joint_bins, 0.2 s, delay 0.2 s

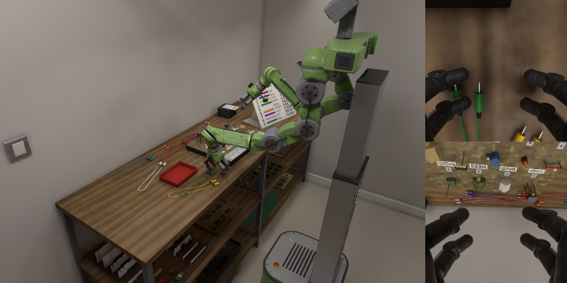R joints -15 -29 76 85 31 -112 -46, 549 -102 295, 64 6 -77, -9 100 0, 60, tips 18 -38 147, 18 38 147, -18 38 147, -18 -38 147. L joints 14 -4 49 48 55 -120 24, 502 239 24, -2 -25 -97, -100 8 0, 58, tips 18 37 138, 18 -37 137, -18 -37 137, -18 37 137. Torso joints 823. Base. Camera -244 1390 921, 50 -73 -47, -83 -56 0

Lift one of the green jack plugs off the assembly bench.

128 128 128 128 128 128 128 121 128 128 128 128 128 128 128 128 128 128 128 128 126 140 121 120 126 132 126 118 128 128 128 128 128 128 128 128 128 128 128 128 128 128 128 128
